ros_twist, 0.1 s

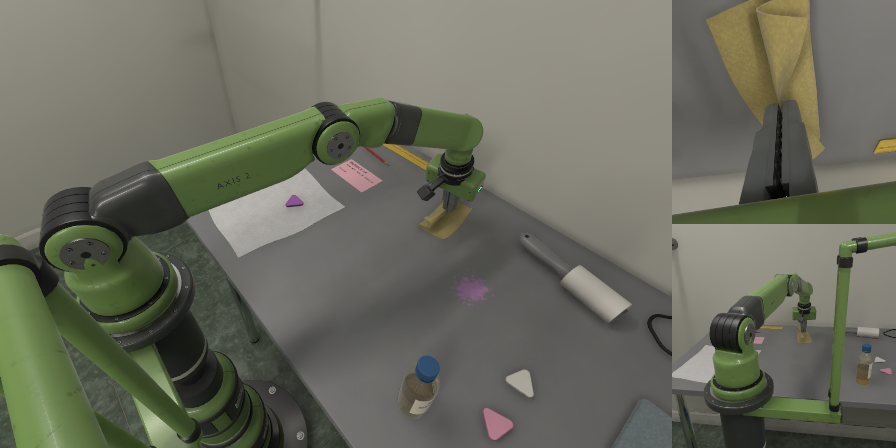R 634 -119 27, 24 4 -97, -16 99 0, 2. Camera 51 -417 588, 44 54 -71, 78 -63 0

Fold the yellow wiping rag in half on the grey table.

twist: {linear: {x: 0.001, y: -0.014, z: -0.034}, angular: {x: 0.00, y: -0.05, z: 0.00}}
gripper: {position: 0.000}
